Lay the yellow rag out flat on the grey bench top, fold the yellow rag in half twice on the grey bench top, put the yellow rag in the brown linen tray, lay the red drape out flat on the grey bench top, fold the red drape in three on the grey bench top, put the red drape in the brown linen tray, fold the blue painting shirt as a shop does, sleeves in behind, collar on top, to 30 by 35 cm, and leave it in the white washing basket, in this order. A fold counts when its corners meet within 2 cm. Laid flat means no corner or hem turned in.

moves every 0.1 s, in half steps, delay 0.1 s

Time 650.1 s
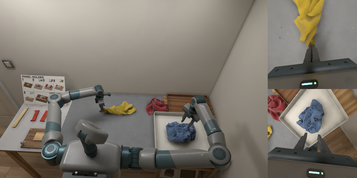C544 R598767432492600505561509421048e608708344 L430821506500600499532499405003e356745466

R464530486498486511500e520576510
R461528492499484510500e519574515
R459526495499484507500e517572523
R456524501499482507500e515570528
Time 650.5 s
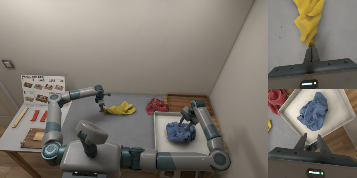C544 R593773430485599503566512426048e611720344 L430821506500600499532499405003e356745466

R456520504500482506500e513566533
R455516508500480506500
R454512509500478503500e509554543
R454508512501478501500
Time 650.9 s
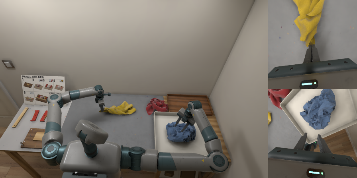C544 R585777431481598502573515434048e613731349 L430821506500600499532499405003e356745466

R454504512500478500500
R457500515501478499500
R458498513501478499500
R460494515503478497500
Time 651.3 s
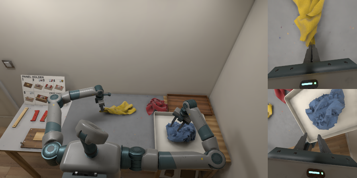C544 R579778433481598500580515442048e614736354 L430821506500600499533499405003e356745466

R461492513501480496500
R462490515503480494500
R465488514501480493500
R468486514502482491500
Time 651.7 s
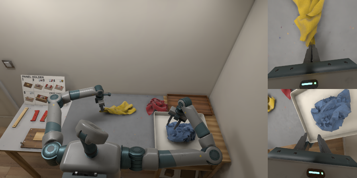C544 R573777436483599499587514452048e614741363 L430821506500600499532499405003e356745466

R469484513502482491500
R472482513502484491500
R474482511502484491500
R478482510502484491500
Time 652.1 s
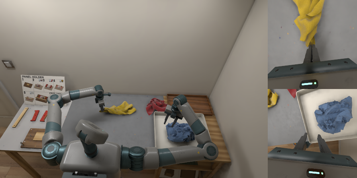C544 R568775439489599498592510463048e612746374 L430821506500600499532499405003e356745466

R479482508502486491500
R480482507502488491500
R483484506501488493500
R485484505501490493500e501428496 Le503502503
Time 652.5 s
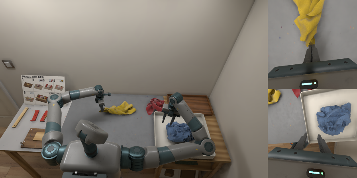C544 R565773440493600499595506470048e611746379 L430821506500600499532499405003e356745466

R487484505501490493500
R489486503503492494500
R490488502503494494500
R492490500503494494500
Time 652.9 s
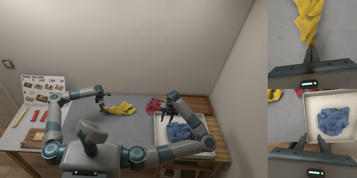C544 R563770441497600499597503475048e611738380 L430821506500600499532499405003e356745466

R493490502e496488510
R494492500
R494494500501498499500
hold
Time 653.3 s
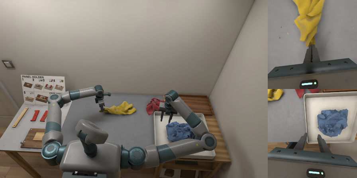C544 R563769442499600500597500478048e611736381 L430821506500600499532499405003e356746466

hold
hold
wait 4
R485498511500500500492 L499498499501504499500
R470500527 L499500499501506499500
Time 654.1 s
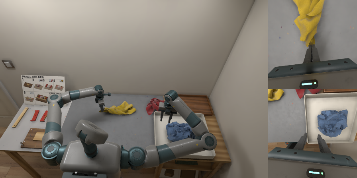C544 R562769442500600500598500478048e611736382 L430821506500600499532499405003e356746466

R448504548 L499498499503512497500
R431510564 L497498500503514497500
R420514570e464488599 L496498499501518496500
R417516571e459478595 L496498499501520496500
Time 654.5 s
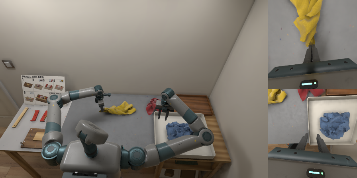C544 R556770449500600500598500478040e608735390 L430821506501600500527500404003e355746466

R418516572501498499500 L497498497503520494500
R418518572e452480591 L498498496504520493500
R416520575e448476590 L499498499504522493500
R417526576501498501500 L499500499504522493500
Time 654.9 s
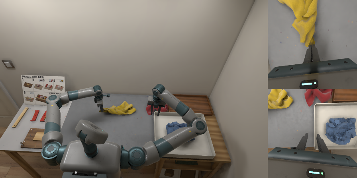C544 R541773462500600499598500479040e599731409 L430821506505600501515501401003e352747465

R417530573501498501500 L497500497504522493500
R416534569 L497500497505522494500e484500494
R414534568503496500500 L499498499505522494500
R414534568 L499496499504524493500
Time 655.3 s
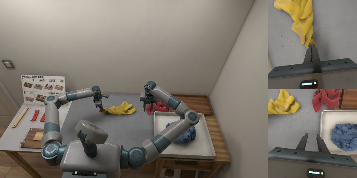C544 R528779475500600499598500480040e590731423 L430821506508600503503503400003e349747464

R413536569503496500500 L497496497505524491500
R413540569500496500500 L497498497505524491500
R410540569 L496498499507524493500
R410538567500496500500 L497498497507524493500
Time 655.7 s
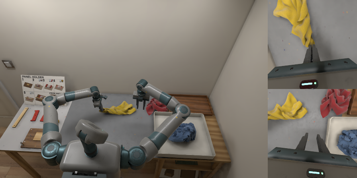C544 R516784485500600499598500482040e581732433 L430821506512599504491505401003e347747463

R411536565503496500500 L497498497508524491500
R412534564503496500500 L498498496507524490500
R412536564503496500500 L500498497507524490500
R413538566503496500500 L500498497508524491500
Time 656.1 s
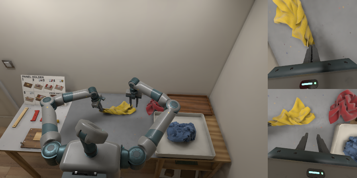C544 R500791498500600499599499484040e564736447 L429821506519598506477510403003e342749461

R411542565501496501500 L501498499508524491500
R411542562501496501500 L501498499508524491500
R411546557501494501500 L500498497509526490500
R413550554503494500500 L498498496511526491500
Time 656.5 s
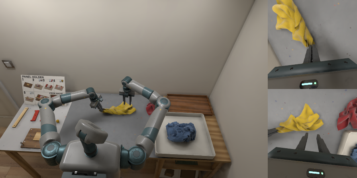C544 R486798508500600499599500486040e549739456 L430821506524597507464516408003e339751459

R413556548503494500500 L498498496512526490500
R414560544503494500500 L500498497512526490500
R416562545503494500500 L499500499512526490500
R416562548503494500500 L498500496512526490500
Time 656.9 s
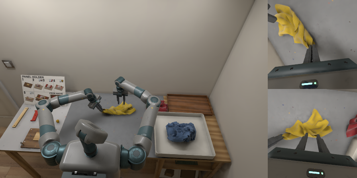C544 R472808517500600499599499490040e533744461 L429821506531595509452524415003e334753456

R419564548501492501500 L498500496514524488500
R423562546501492501500 L497500497514524488500
R438552536 L497500497511520491500
R454538523503496500500 L500498497507514493500
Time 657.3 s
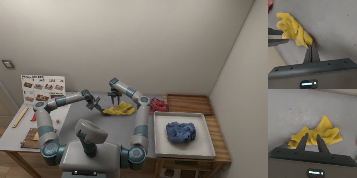C544 R458818525500600498600500494040e515749464 L429822506539592511443533425003e330755453

R475520513 L503498497504508496500
R490508505
L503498497
hold
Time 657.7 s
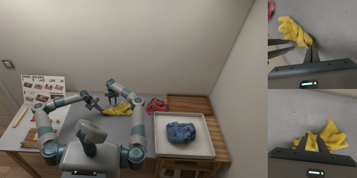C544 R454822527501600499600499495040e511751464 L429822506541590512440537429003e329756453

hold
hold
hold
R506498497 L503498497
R507498495 L506498497
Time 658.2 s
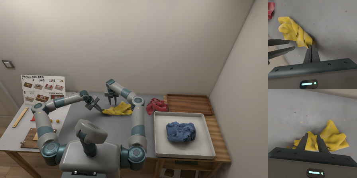C544 R454822527501600500600499495040e511751464 L429822506541590512440537429003e329756453

hold
hold
hold
hold
R497502494501492501503
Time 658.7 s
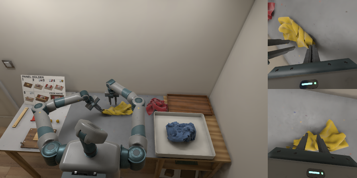C544 R454822527501600500600499495040e512751464 L429822506541590512440537429003e329756453

R491510492501486501500
R481522488501476501495
R475534486500470500500
R478544485500474500500
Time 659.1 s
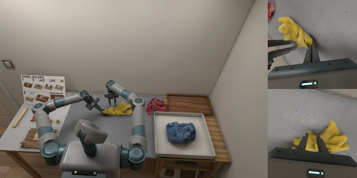C544 R452825526500600500600500506038e511752464 L429822506541590512440537429003e329756453

R484550488
R492542490
R500532494
R503516497
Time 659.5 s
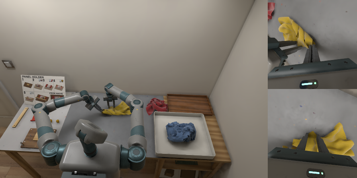C544 R450833525500600500599500513038e509757463 L429822506541590511440536429003e329756453

hold
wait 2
L501498499
R503502497
R503504497
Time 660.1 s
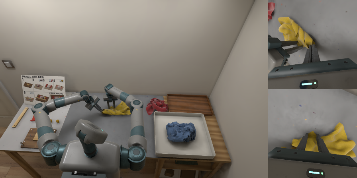C544 R450833525500600500599500513038e509757463 L429822506541590512440537429003e329756453

hold
hold
hold
R503506497
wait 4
R500494497499498501505
R500488497500496503500
R497482497500486503497
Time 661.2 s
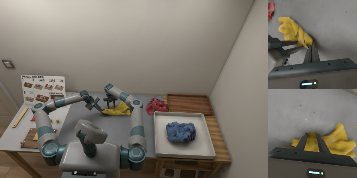C544 R449833525500600500599500514043e508757463 L429822506541590511440537429003e329756453

R494478495500476503500
R493480493500466503500
R491486495500460500500
R491492495500458500500
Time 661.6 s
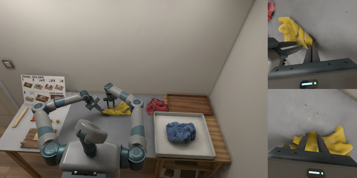C544 R448831524499600500596501527040e509755464 L429822506541590512440537429003e329756453

R491496495500460500500
R495498493500466500500
R497498494501476501500
R498498496501486501500
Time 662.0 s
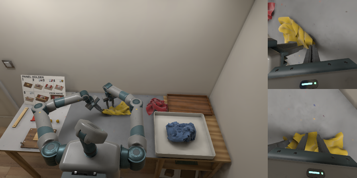C544 R447830524499600500588501547040e508755464 L429822506541590512440537429003e329756453

hold
hold
hold
R501504496500498500500
R501510496499498499500
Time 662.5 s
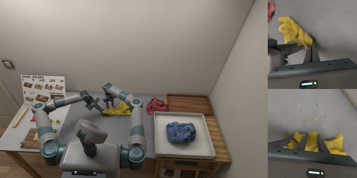C544 R447830524499600500586501551040e508755464 L429822506541590512440537429003e329756453

R501516496
R501516496500498497500
hold
R501504499
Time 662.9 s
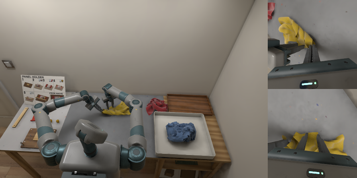C544 R447833524500600499586501551040e507756463 L429822506541590512440537429003e329756453

R501500499
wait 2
R503498497
hold
R503502497
R503504497
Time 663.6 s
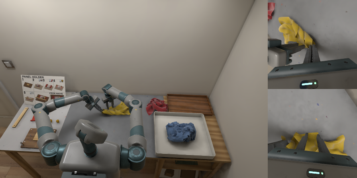C544 R447833524500600500586500552040e507756463 L429822506541590512440537429003e329756453

R503506497
R503508497
hold
R503506497
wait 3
R503506497500500500490
R503506497500500500490
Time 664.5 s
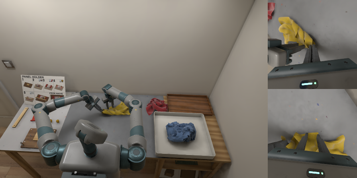C544 R447834524500600500585500552039e506757463 L429822506541590512440537429003e329756453

R503506497500500500490
R503506497500500500490
R503504497500500500490
R503506497500500500490
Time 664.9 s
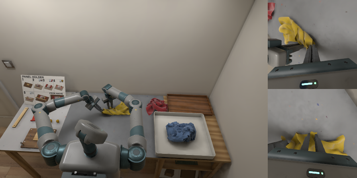C544 R447834524500600500585500552020e506757463 L429822506541590512440537429003e329756453

R503506497500500500490
R503506497500500500494
R503504497500500500494
hold
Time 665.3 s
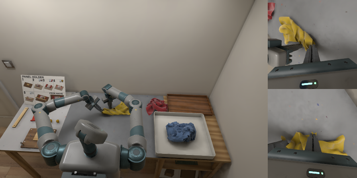C544 R446834524500600500585500552003e507757463 L429822506541590512440537429003e329756453

R503506497
hold
hold
hold
hold
hold
hold
hold
hold
R503504497
hold
R503506497
hold
hold
hold
hold
hold
hold
hold
hold
R503504497
hold
R503506497
hold
hold
hold
hold
hold
hold
hold
hold
R503504497
hold
R503506497
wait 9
R503504497
hold
R503506497
hold
hold
hold
hold
R507494495500502500500 L501490499501500501500
R511482494500504500500 L499478499502500504500
R521458489500510500500 L497462497500500506500
R526436483501514501500 L496448496500500508500
R531424477501520501500 L494442495500500508500
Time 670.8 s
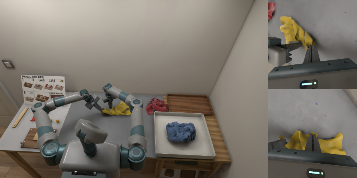C544 R449829523500600500588500548003e511754464 L428817506539591512439535429003e329753453

R535422470501524501500 L493440493502502510500
R535426467501526501500 L493444493502502510500
R535432464503526503500 L492446490503502511500
R533436460503528503500 L495450485503502511500
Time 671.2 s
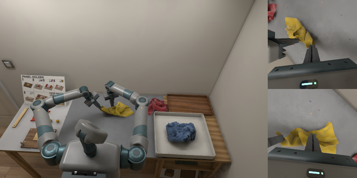C544 R453818519499600502593500537003e519749463 L427809505535593513437533429003e330748454

R535436459504530504500 L495452482503502511500
R535436456504530504500 L498454479502502510500
R536436454506530505500 L496454478502502510500
R537440450506532505500 L496456475503502508500
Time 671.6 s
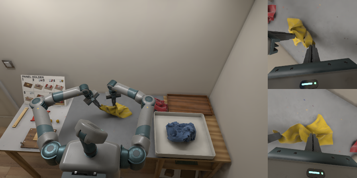C544 R459807511498600506598501520003e533742461 L426801502529595514435530431003e331742455

R540444447507534507500 L496458475505502510500
R541448443507534507500 L496462475505502510500
R541452443507534507500 L497466473505502510500
R540456441509536508500 L496470472505504510500
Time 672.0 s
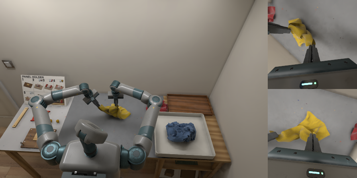C544 R465799504496599511600504503003e542739458 L425795499525595516433529432003e331738455

R538458440508536510500 L496472469505504510500e503472500
R540464439509536511500 L494474468505504510500
R538468440509536511500 L497476468506504508500
R530476449508530510500 L500480473
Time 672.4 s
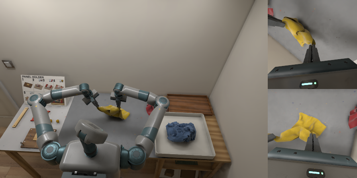C544 R472792494493598518598510481003e556736452 L425790494520596519430527435003e331732454

R521482459505522507500 L500486479503502506500
L501492487
R504494487
hold
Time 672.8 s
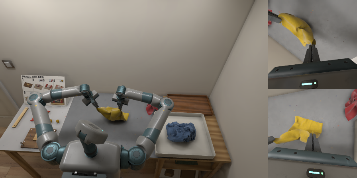C544 R475790489492597521595514472003e560736450 L425789491518596520428527435003e331731454

hold
hold
hold
hold
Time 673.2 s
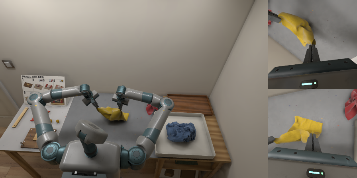C544 R475790489492597521595514472003e560736450 L425789491518596520428527436003e331731455

R499498499
hold
hold
hold
hold
